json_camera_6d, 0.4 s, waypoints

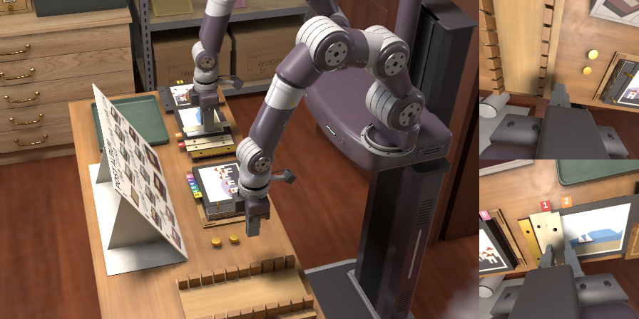R -92 -102 2024, -1 78 63, -27 -61 75, 23. L 30 163 1645, -1 77 63, -26 -61 74, 0. Base. Camera 2129, 2 -78 -63
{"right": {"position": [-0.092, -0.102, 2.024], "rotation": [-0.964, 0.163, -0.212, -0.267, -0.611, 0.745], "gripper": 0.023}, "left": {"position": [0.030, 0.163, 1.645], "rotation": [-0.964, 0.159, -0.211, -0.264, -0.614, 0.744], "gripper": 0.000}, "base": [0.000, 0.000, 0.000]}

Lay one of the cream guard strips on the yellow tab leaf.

{"right": {"position": [-0.055, -0.014, 1.903], "rotation": [-0.962, 0.170, -0.213, -0.272, -0.605, 0.748], "gripper": 0.015}, "left": {"position": [0.030, 0.164, 1.644], "rotation": [-0.964, 0.159, -0.211, -0.264, -0.614, 0.744], "gripper": 0.003}, "base": [0.000, 0.000, 0.000]}
